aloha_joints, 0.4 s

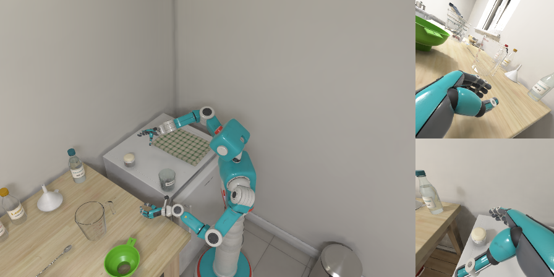R joints -28 111 27 97 61 -33 118, 449 -321 213, 63 43 -64, 56 -83 0, 63, tips 10 -19 75, 14 82 75, 3 82 76, -8 82 73, -19 79 59. L joints 33 20 -43 98 -30 -39 147, 468 27 113, 68 -73 -9, -73 -68 0, 15, tips 10 -19 82, 14 -44 83, 3 -44 83, -8 -43 80, -19 -44 72. Torso joints 357. Camera 400 939 1322, -17 -73 -66, -98 18 5
[0.584, 0.345, -0.747, 1.704, -0.516, -0.689, 2.572, 0.23, 0.010, -0.019, 0.082, 0.014, -0.044, 0.083, 0.003, -0.044, 0.083, -0.008, -0.043, 0.080, -0.019, -0.044, 0.072, -0.494, 1.934, 0.478, 1.693, 1.066, -0.575, 2.057, 1.00, 0.010, -0.019, 0.075, 0.014, 0.082, 0.075, 0.003, 0.082, 0.076, -0.008, 0.082, 0.073, -0.019, 0.079, 0.059, 0.357]

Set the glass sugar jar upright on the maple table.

[0.473, 0.410, -0.851, 1.926, -0.524, -0.636, 2.587, 0.80, 0.010, 0.004, 0.082, 0.014, -0.065, 0.083, 0.002, -0.066, 0.083, -0.008, -0.064, 0.080, -0.019, -0.065, 0.070, -0.497, 1.936, 0.479, 1.691, 1.066, -0.573, 2.058, 1.00, 0.010, -0.020, 0.075, 0.014, 0.082, 0.075, 0.003, 0.082, 0.075, -0.008, 0.082, 0.073, -0.019, 0.079, 0.059, 0.357]
